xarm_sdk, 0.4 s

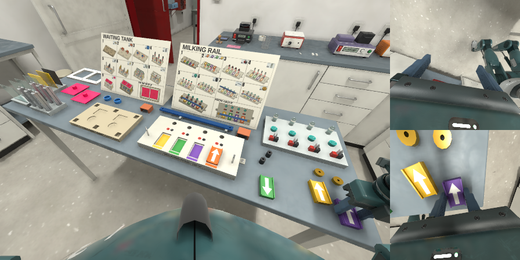R 241 -426 20, 0 0 -100, -31 -95 0, 41. L 217 471 206, 0 0 -100, -19 -98 0, 110. Base. Head 0 45. Camera 110 0 474, 70 0 -71, 0 -100 0
right.set_servo_cartesian([241.4, -426.4, 20.3, 179.9, -0.1, -17.9])
right.set_gripper_position(317)
left.set_servo_cartesian([217.2, 471.4, 205.7, -179.9, 0.2, -11.1])
left.set_gripper_position(850)
base.move(0.0, 0.0, 0.0)
head.move(-0.1, 45.3)

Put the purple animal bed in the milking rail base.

right.set_servo_cartesian([241.4, -426.4, 27.8, 179.9, -0.1, -17.9])
right.set_gripper_position(249)
